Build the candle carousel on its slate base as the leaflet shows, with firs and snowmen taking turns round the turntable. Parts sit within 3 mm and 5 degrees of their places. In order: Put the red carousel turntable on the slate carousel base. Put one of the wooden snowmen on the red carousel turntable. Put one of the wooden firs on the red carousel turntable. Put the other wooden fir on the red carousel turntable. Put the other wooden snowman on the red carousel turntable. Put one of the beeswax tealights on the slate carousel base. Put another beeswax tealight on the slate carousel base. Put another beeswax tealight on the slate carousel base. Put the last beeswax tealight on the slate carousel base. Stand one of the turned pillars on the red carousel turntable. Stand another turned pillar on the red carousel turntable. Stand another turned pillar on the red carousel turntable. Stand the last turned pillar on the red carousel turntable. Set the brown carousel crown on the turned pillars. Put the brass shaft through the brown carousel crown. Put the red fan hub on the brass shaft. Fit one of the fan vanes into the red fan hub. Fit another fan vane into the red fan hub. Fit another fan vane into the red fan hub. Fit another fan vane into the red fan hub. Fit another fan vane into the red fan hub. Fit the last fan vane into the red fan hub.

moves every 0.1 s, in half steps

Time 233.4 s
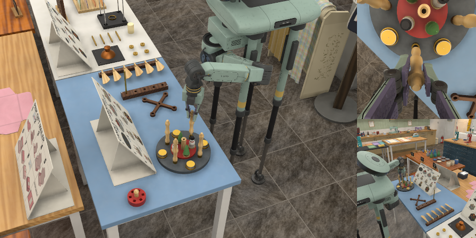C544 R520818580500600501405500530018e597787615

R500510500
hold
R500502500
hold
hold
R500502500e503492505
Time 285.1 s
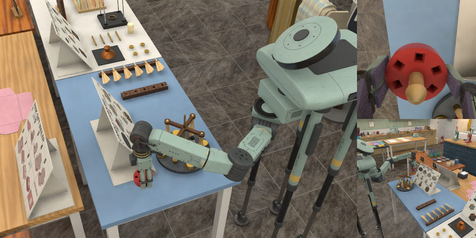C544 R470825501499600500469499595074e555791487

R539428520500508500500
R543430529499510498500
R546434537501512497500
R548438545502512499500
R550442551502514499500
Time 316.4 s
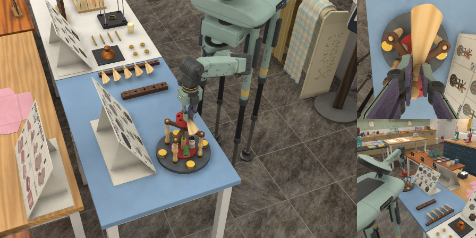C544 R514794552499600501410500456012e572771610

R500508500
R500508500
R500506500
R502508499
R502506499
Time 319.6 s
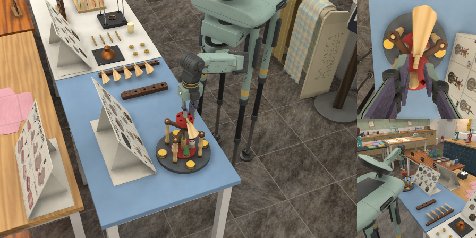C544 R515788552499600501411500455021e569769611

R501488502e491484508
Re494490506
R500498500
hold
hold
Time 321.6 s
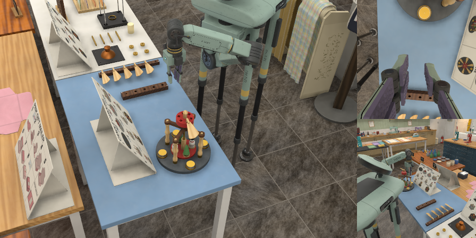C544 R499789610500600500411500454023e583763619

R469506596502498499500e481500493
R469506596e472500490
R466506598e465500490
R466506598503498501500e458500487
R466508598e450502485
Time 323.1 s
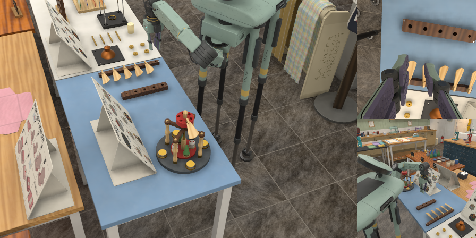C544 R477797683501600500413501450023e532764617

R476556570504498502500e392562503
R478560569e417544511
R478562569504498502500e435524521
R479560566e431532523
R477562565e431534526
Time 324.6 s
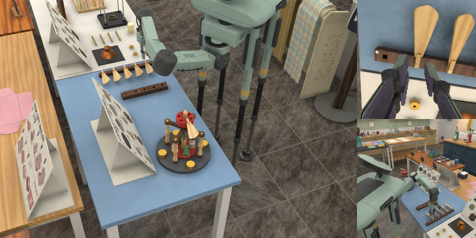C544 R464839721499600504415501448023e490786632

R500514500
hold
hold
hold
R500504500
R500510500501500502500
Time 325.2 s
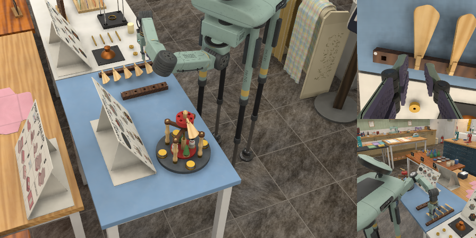C544 R464841721498600504415501448023e490787632

R499514498
R499516498
R499516498
R502516499
R502516499
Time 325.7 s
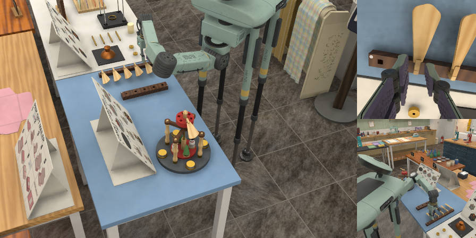C544 R464845721498600504415500448023e490789631

R502514499
R499512498
R499510498
R499508498
R502504499
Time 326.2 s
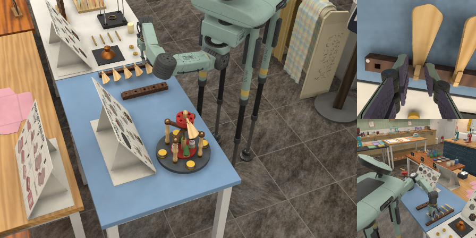C544 R464848720498600504415500448023e490790631

R502502499
hold
hold
R500500500501500502486
hold
hold
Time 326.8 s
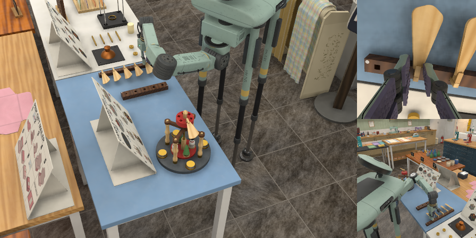C544 R464848720497600505415500448015e490790630

hold
hold
hold
R500500500500500500496
hold
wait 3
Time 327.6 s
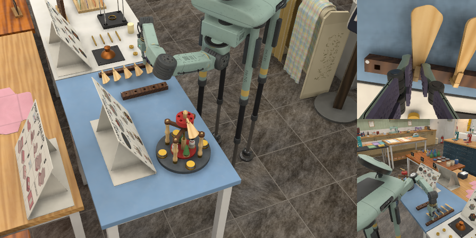C544 R464848720497600505415500448012e490790630

R500496500
R500490500
R500484500
R500478500
R500474500
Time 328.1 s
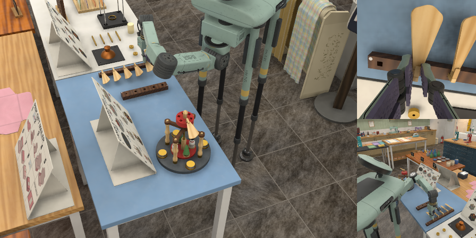C544 R464844720497600505415500448012e490789630

R501468497500498500500
R502456492499494498500
R502442484499492498500
R505430478500492500500
R506422472500490500500
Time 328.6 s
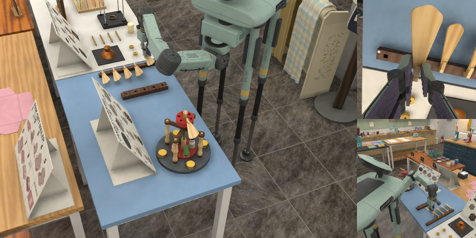C544 R465830717497600505418500443012e494783629

R507422467500488500500
R509426459499486498500e532476484
R513432446496484498500e540480477
R518436436496482498500
R522438427496480498500
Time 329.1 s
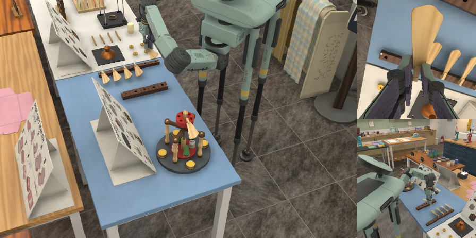C544 R469812703497600503427500432012e504777624

R524442420498478497500
R524444415497478495500
R524444415497478495500
R525446417495478496500
R526450414496478498500
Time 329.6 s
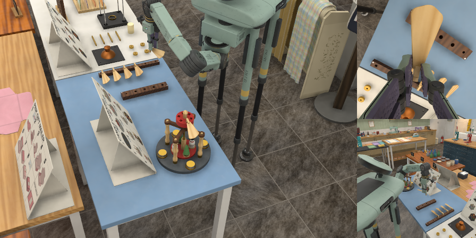C544 R475797682499600501442500419012e521774615

R530460414498478497500
R534470409498480497500e575500473
R542480406497480499500e595494474
R546490406497482499500e610492482
R549494406499482498500e614492488
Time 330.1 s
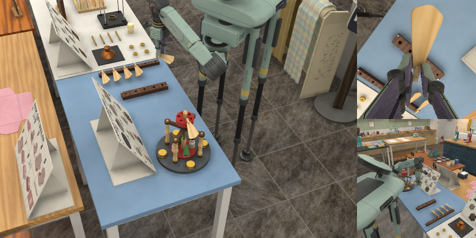C544 R485791658500600500457500410012e543773608

R547494403499480498500e615492497
R548494405500480500500e610492505
R549496406499482498500e603494512
R548496405499482498500e595494517
R545498404497482499500e582494521
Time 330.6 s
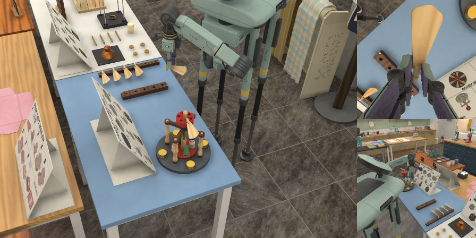C544 R496790636500600501471501404012e571772609

R544496402497482499500e575492523
R543494405498482501500e564490525
R546494406500482500500e555490526
R546494406499482498500e546492527
R545494407497484499500e536492522
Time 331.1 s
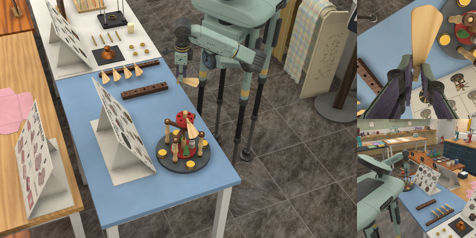C544 R508788610500600501487501401012e587770616

R539496413497488499500e525492517
R534496421497492499500e518492512
R530498428e509494511
R525500436498498501500e504496507
R522500438e501498502
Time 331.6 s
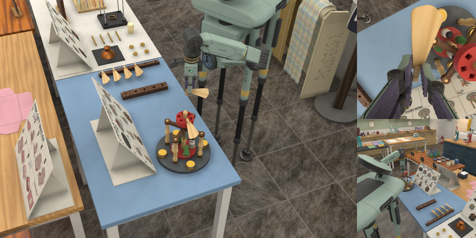C544 R518788589500600500494500400012e591769619

R520500439e496498498
R520502442499500498500e493498497
R521502441e492498498
R521500441e491498497
R519500445e490498495
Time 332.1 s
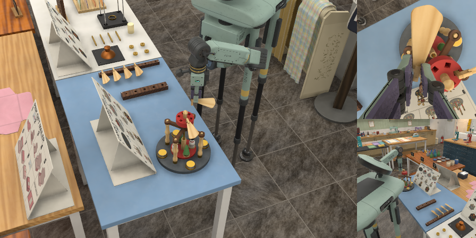C544 R523788575501600500494500400012e590769618

R514502448e487498494
R507502455501500502500e482498495
R499502462
R492502469501500502500
R488502474503500501500
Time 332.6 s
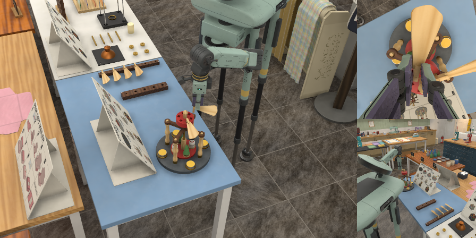C544 R524788563499600502494502400012e584769616

R488504477504500502500e476496492
R490506480e481496496
R493506485501500502500e488500496
R496508491
R497508495
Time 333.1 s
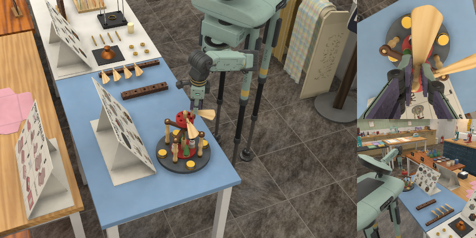C544 R522790559498600504494504400012e580769614

R499506498
R499502498
hold
hold
hold
R501502502
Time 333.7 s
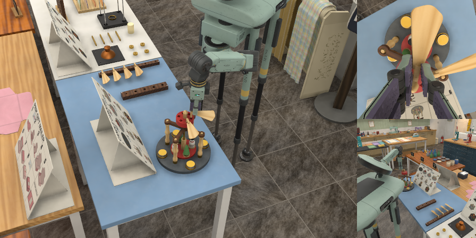C544 R522790559498600504494504400012e580769614

R503504501
R502506499
R502508499501502502500
R500508500
R500506500
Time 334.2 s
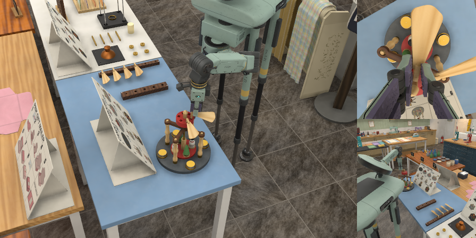C544 R522792559498600505493505400012e581770613

R500506500
R501508502
R500508500
R500506500
R500506500
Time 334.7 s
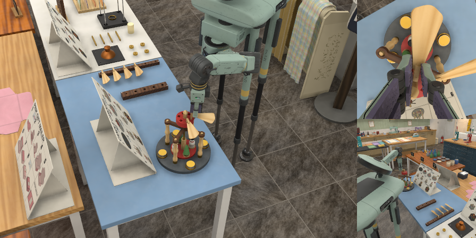C544 R522794559498600505493504400012e582771613

R500506500
R498506501
R498506501
R501506502
R503506501
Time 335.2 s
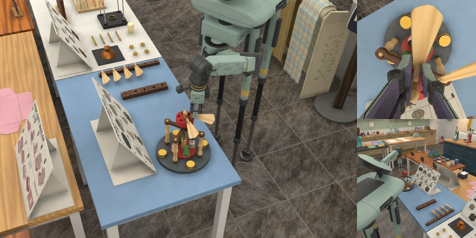C544 R522796559498600505493504400012e583771613

R500506500
R497506499
hold
R500502500
R501502502
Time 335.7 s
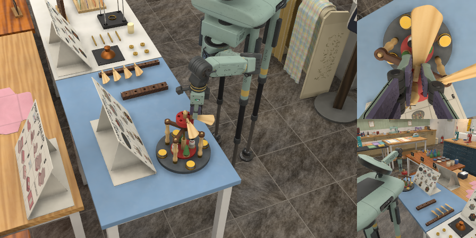C544 R522797559498600505493505400012e583772613

hold
R500502500
R500504500
hold
R500504500502500499500
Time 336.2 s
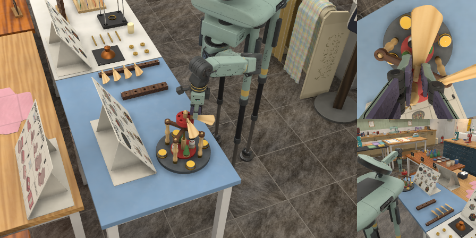C544 R522797559497600505493504400012e584772613

R500506500
hold
R500508500
R499508498
R499508498
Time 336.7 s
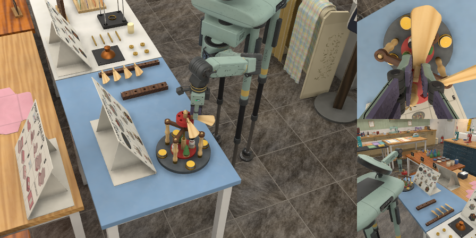C544 R522797559498600505493505400012e584772613

R498500501
R498500501
hold
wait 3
R500500500500500500514
R500500500500500500509
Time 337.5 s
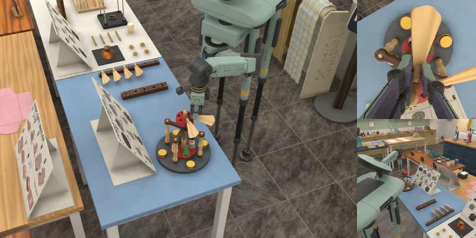C544 R522797559498600505493505400012e583772613

hold
hold
R500498500
R499492498
R499484498
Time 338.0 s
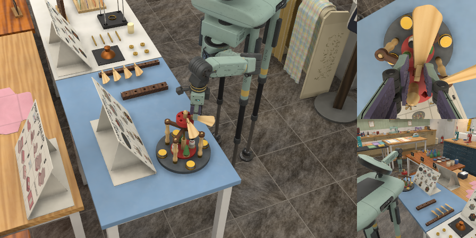C544 R522797559498600505493505400021e583772613

R500478500
R500474500
R500472500
R500474500
R500478500e491482508
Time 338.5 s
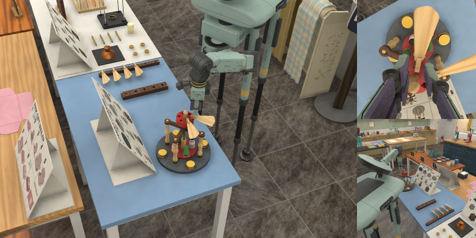C544 R522790559498600505493505400021e580769613

R500482500e492482510
R500486500e494486509
R500490500e494492506
hold
hold
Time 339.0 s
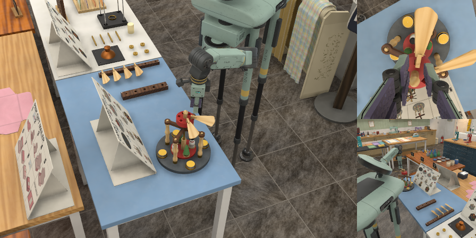C544 R522787559498600505493505400021e578766615

hold
R495500515500502500500
R489500531500504500500
R483498544500508500500
R478498555500508500500
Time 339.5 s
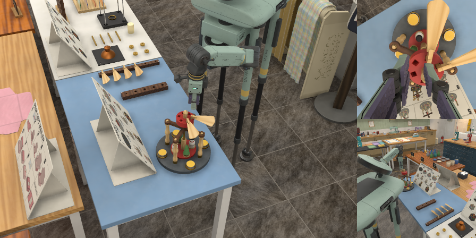C544 R519787566498600505489505401021e581765616

R474498562500510500500
R471500569500512500505
R465502578500514500500
R459504588500516500500
R455506593500518500500
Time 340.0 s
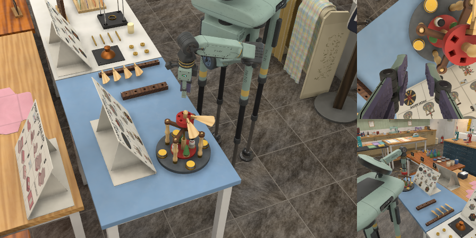C544 R510787586499600504478503403026e585763620

R454508594501518502497e496502498
R450510596501520502500e485516481
R449510595500520500500e477522472
R453510593500520500500
R454510594502520499500
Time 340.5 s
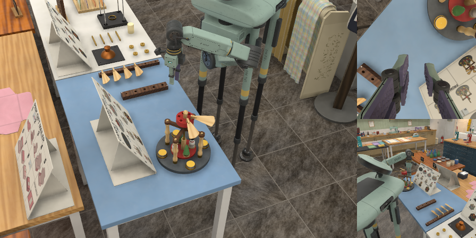C544 R498790610500600503461502408023e581765617

R455510596502520499500e455512479
R454508594500520500500e449514476
R453508593501520502500e449500488
R452504595500520500500e440496489
R453504597500522500500e425504484
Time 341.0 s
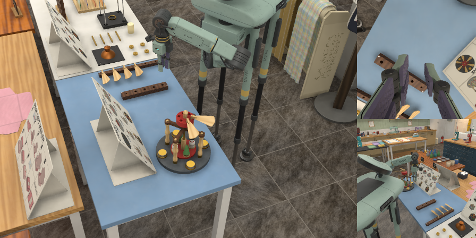C544 R487792635501600502445502416023e569765613

R453508593500522500500e423504488
R454510594501520502500e414510489
R458510594499518503500e418504498
R457508595499520503500e408506502
R454510594500520500500e401506509
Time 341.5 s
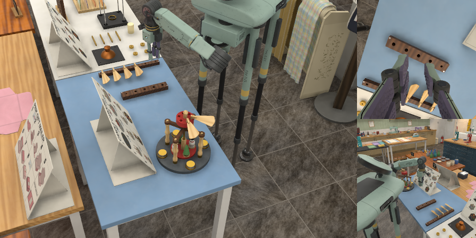C544 R475794660500600500431500428023e547766612

R454514591500520500500e404504517
R456520590501518502500e402514518
R460528585501514502500e410518520
R460540578501512502500
R464552569501510502500e430524517
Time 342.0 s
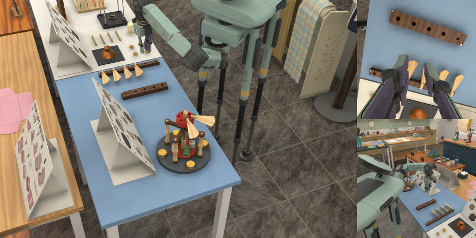C544 R464801682500600500421500438023e523769617

R465560568502510503500e423540514
R467564567504508502500e432538516
R468564568504506502500
R471564569504506502500
R472564563504508502500
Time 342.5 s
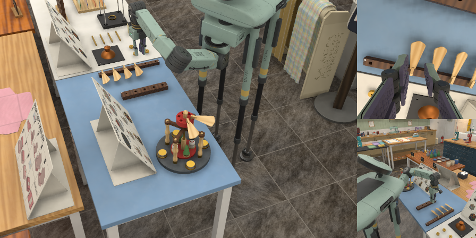C544 R456818700499600502417501444023e505776624

R471562559
R472560556502506503500
R477558548
R483554537e460540516
R489548526e463554509
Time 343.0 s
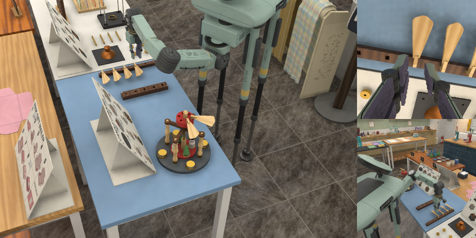C544 R451833713499600503415500447023e493782631

R494544520503502501500e473546506
R496536512e487526501
R499528506e494514499
R501520502
R500514500
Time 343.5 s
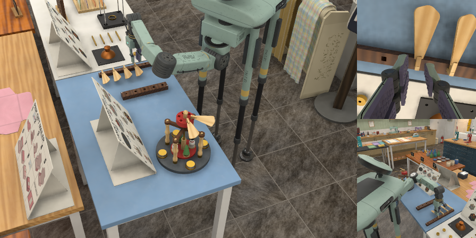C544 R450841715499600504415501448023e489789632

hold
hold
hold
R499506498
R499510498
R499516498501498502500
